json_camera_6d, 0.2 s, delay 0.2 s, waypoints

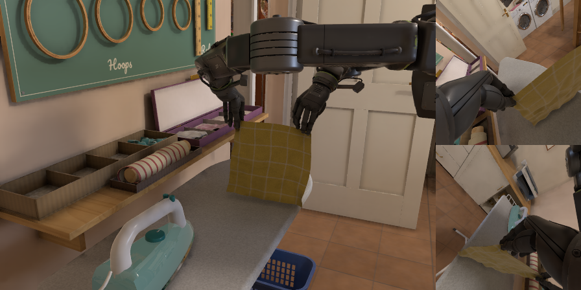R 228 -39 971, -23 87 43, -55 25 -80, 0, tips 14 37 105, 20 41 105, 6 40 106, -11 38 103, -23 40 92. L 57 -59 1055, 10 96 26, -42 28 -87, 0, tips 14 -36 105, 20 -42 105, 5 -38 105, -11 -38 102, -23 -40 92. Base. Camera 1366, 0 -95 -30
{"right": {"position": [0.228, -0.039, 0.971], "rotation": [0.804, 0.422, -0.418, -0.547, 0.252, -0.798], "gripper": 0.000, "thumb": [0.014, 0.037, 0.105], "index": [0.020, 0.041, 0.105], "middle": [0.006, 0.040, 0.106], "ring": [-0.011, 0.038, 0.103], "little": [-0.023, 0.040, 0.092]}, "left": {"position": [0.057, -0.059, 1.055], "rotation": [0.903, 0.023, -0.430, -0.419, 0.276, -0.865], "gripper": 0.000, "thumb": [0.014, -0.036, 0.105], "index": [0.020, -0.042, 0.105], "middle": [0.005, -0.038, 0.105], "ring": [-0.011, -0.038, 0.102], "little": [-0.023, -0.040, 0.092]}, "base": [0.000, 0.000, 0.000]}

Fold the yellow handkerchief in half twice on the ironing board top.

{"right": {"position": [0.224, -0.032, 0.964], "rotation": [0.804, 0.422, -0.419, -0.547, 0.252, -0.798], "gripper": 0.000, "thumb": [0.015, 0.062, 0.094], "index": [0.016, 0.028, 0.099], "middle": [0.005, 0.032, 0.102], "ring": [-0.011, 0.038, 0.103], "little": [-0.023, 0.040, 0.092]}, "left": {"position": [0.054, -0.053, 1.047], "rotation": [0.903, 0.022, -0.430, -0.419, 0.276, -0.865], "gripper": 0.000, "thumb": [0.015, -0.059, 0.095], "index": [0.016, -0.030, 0.100], "middle": [0.004, -0.033, 0.102], "ring": [-0.011, -0.038, 0.102], "little": [-0.023, -0.040, 0.092]}, "base": [0.000, 0.000, 0.000]}
